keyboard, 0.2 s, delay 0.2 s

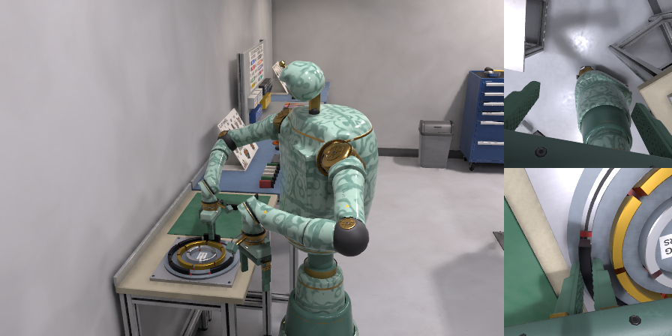R -184 905 1666, 0 100 -1, -27 -1 -96, 12. L -14 781 1178, 0 100 0, -52 0 86, 110. Base. Camera 1804, -1 35 94, 100 3 0

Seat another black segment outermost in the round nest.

R> f3 q1 l1 x12
